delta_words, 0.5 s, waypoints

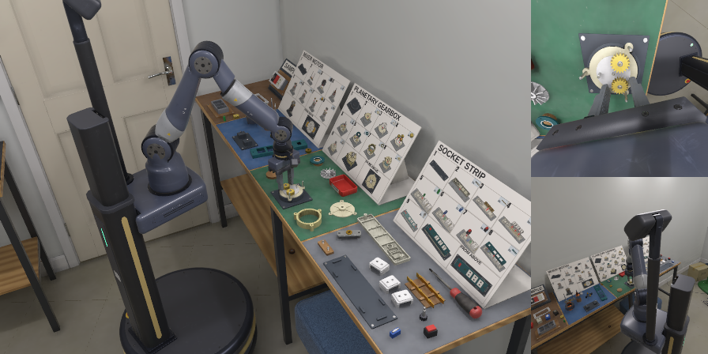R -15 1040 1513, 0 100 1, -76 0 -65, 37. Base. Camera 1088, -5 55 83, 100 8 0

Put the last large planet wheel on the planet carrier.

R left 24 up 35 away 70 ccw 6 open 9
